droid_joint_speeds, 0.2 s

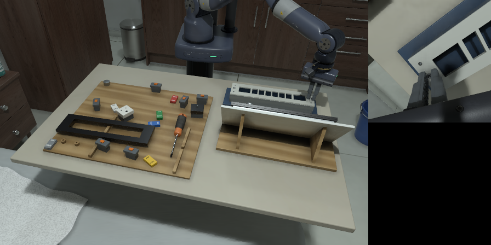R joints -48 69 36 0 75 73, 496 479 65, 0 0 -100, -42 -91 0, 8. Torso joints 492. Base. Camera 1483 125 715, -76 -10 -64, -14 99 0

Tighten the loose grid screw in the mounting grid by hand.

[0.00, 0.01, -0.01, 0.00, 0.01, 2.26, 1.00, 0.000, 0.000, 0.000, 0.00]
